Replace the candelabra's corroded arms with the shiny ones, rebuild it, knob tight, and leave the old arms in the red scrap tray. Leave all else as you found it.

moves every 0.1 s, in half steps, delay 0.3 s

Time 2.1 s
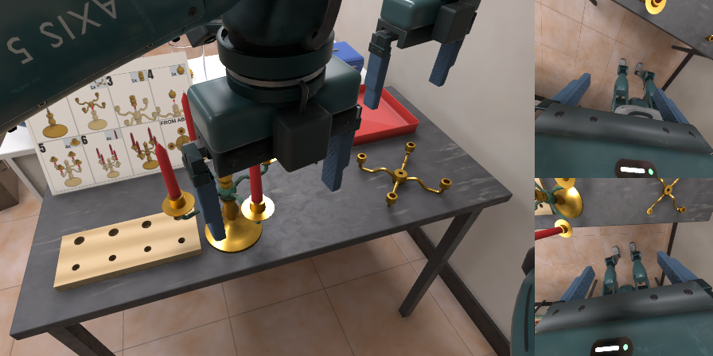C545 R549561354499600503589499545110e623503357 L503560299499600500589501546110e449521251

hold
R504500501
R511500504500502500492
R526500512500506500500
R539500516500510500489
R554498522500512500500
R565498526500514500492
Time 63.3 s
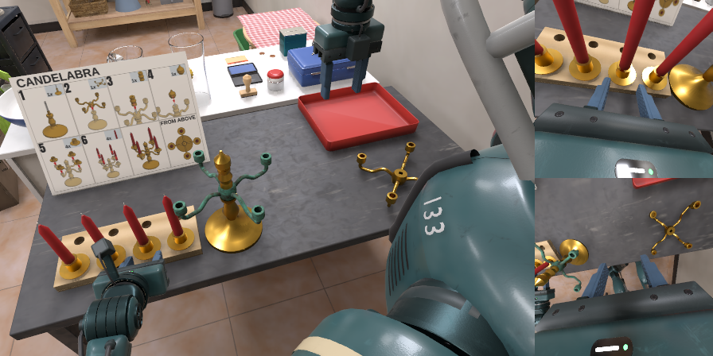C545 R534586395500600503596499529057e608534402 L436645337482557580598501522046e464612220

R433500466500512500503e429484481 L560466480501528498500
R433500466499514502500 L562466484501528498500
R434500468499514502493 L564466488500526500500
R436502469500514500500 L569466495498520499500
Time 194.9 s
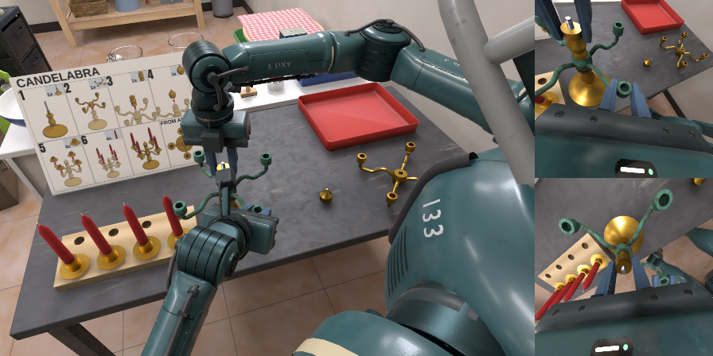C545 R478611366501600503599499489027e548563390 L495620347524557578595501470023e459616238

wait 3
R500498500
R500494500
R500490500
R500486500
R500486500
R500486500
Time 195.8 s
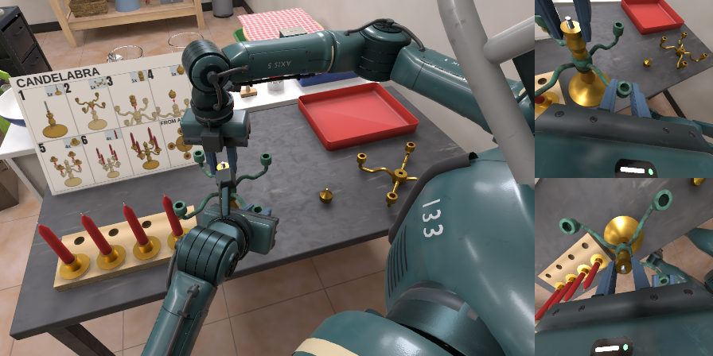C545 R478610366501600503599499489027e548563389 L495620347524557578595501470023e459616238

R500488500
R498488499
R498488499
R500486500
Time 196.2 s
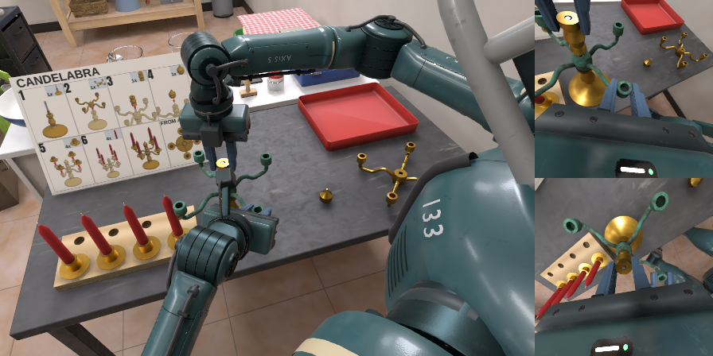C545 R479607366501600503599499489027e548562389 L495620347524557578595501470023e459616238

R502486501
R502488501
R500488500
R500488500
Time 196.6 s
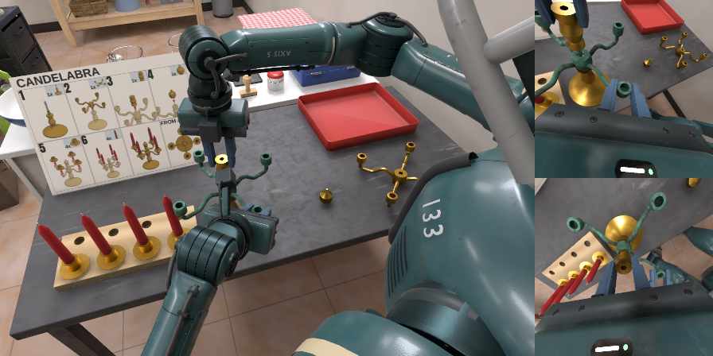C545 R478605366501600503599499490027e548560389 L495620347524557578595501470023e459616238

R500488500
R500488500
R500488500
R500488500
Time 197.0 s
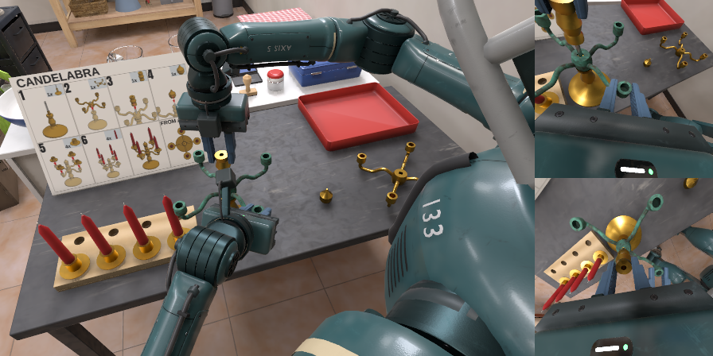C545 R479602366501600503599499490027e548559389 L495620347524557578595501470023e459616238

R500488500
R500488500
R500488500
R500488500
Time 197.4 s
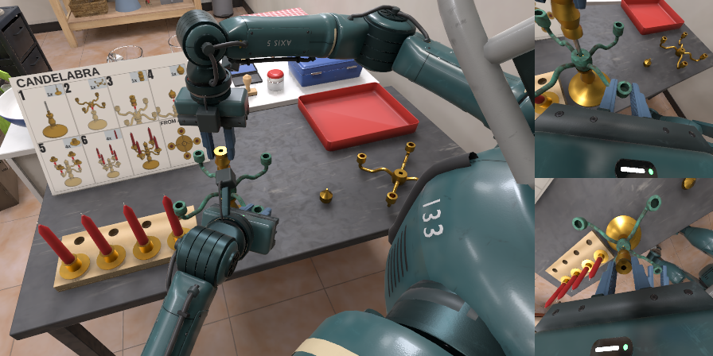C545 R479600366501600503599499489027e548558388 L495620347524557578595501470023e459616238

R498488499
R498488499
R500488500
R502488501
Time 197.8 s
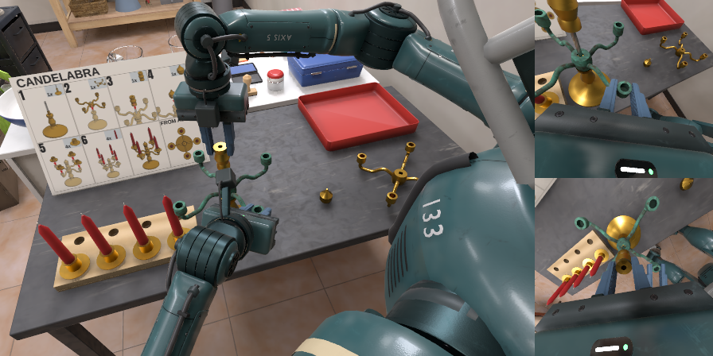C545 R479597366501600503599499489027e548557388 L495620347524557578595501470023e459616238

R500488500
R500488500
R500488500
R500488500
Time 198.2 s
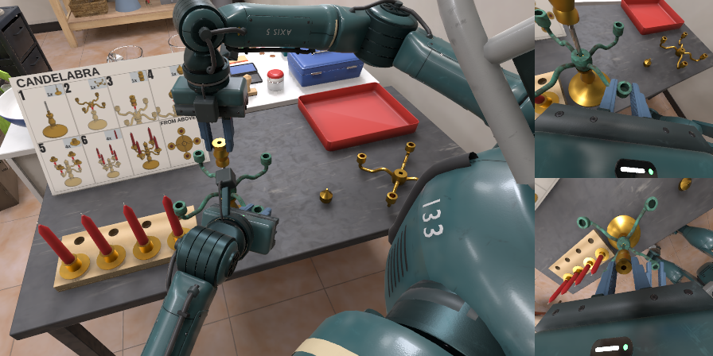C545 R478595366501600503599499489027e548555388 L495620347524557578595501470023e459616238

R501492498
R501496498
R500498500
hold
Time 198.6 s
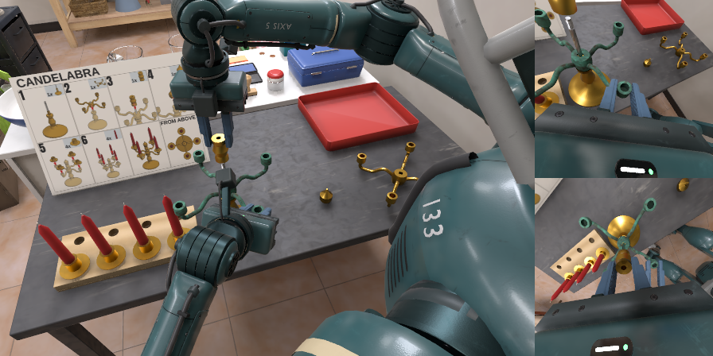C545 R478593366501600503599499489027e548554387 L495620347524557578595501470023e459616238

hold
R505498504 L500500500500500500521
R510496510
R521492519
R531490526
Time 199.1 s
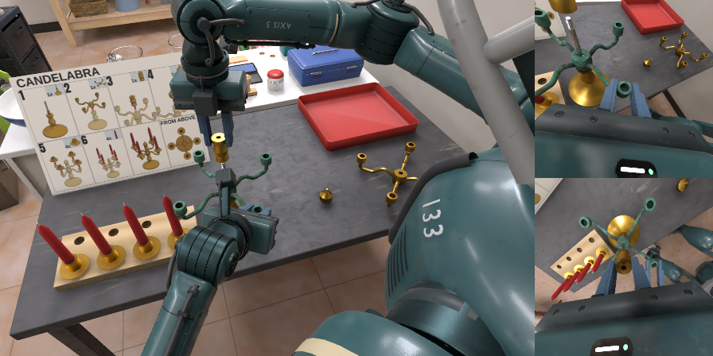C545 R479592366501600503599499490027e548554387 L495620347524557578595501470023e459616238

R542494537
R552498544
R558506549
R563512550
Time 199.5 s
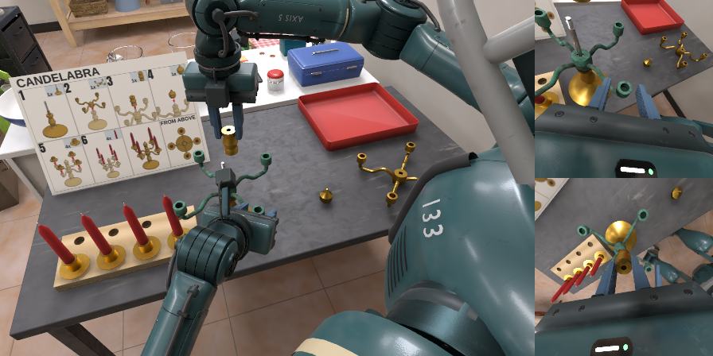C545 R484591370501600503599500490027e552554391 L495620347524557578595501470044e459616238

R564514551 L498500496
R563512553 L497500490
R564512551 L496498482
R564512551e571506526 L494496475
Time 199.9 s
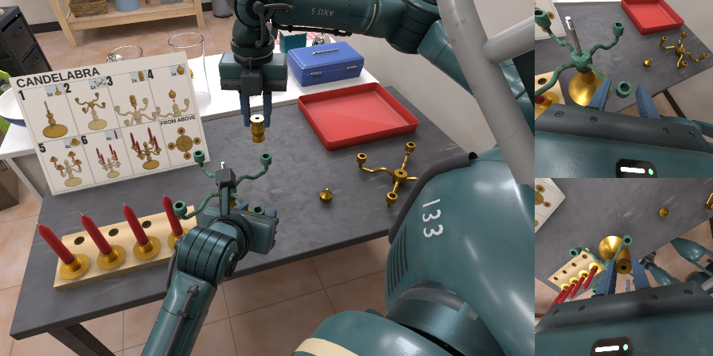C545 R497593381501600503599500490027e564556400 L495620347524557578595501470044e459616238

R563514553 L489496469
R563516553 L484496465
R560524550 L477494467500498500500
R556532545 L470492470500494500500
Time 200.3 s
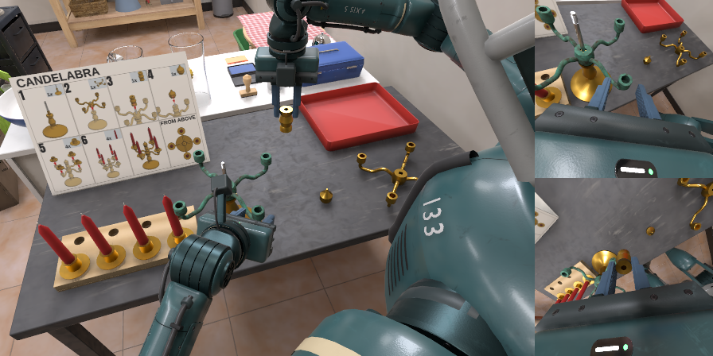C545 R511595393501600503599500490027e580558407 L494619343524557579595501470044e459613233

R545544537 L464490475500490500500
R533554530 L457488480500488500500
R521562519 L452488484500486500500
R513568510 L452488484500486500500
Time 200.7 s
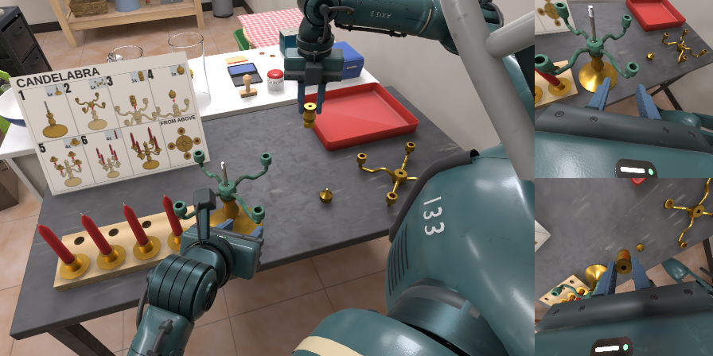C545 R523601403501600503599499490027e595562410 L489618336522557579596501472044e459606223

R506570505 L458488486500490500500
R502568501 L464490488500492500500
R500568500 L474494491500492500500
R500568500 L485496494
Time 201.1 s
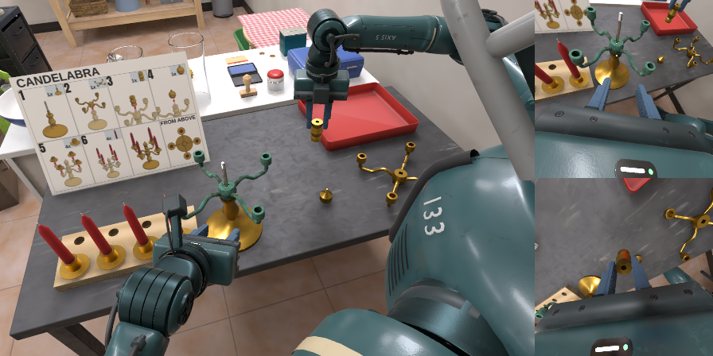C545 R528616407501600503599499489027e601568411 L478615332513557581599501483044e459598215

R500568500e498520499 L494498498
R500566500
R500560500
R500550500
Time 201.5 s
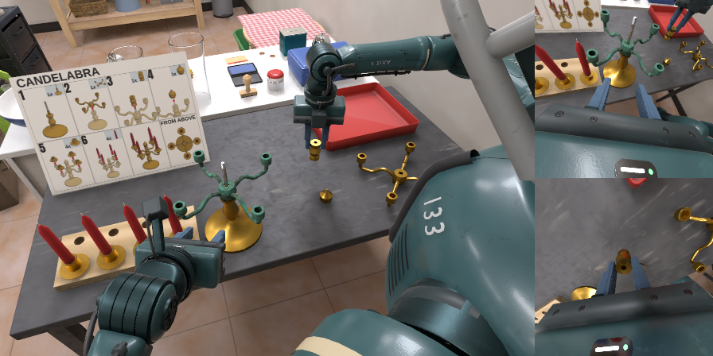C545 R528632407501600503599499489027e602575411 L473613330510557581599501487044e459593212

R501536498
R500520500
R500508500
hold
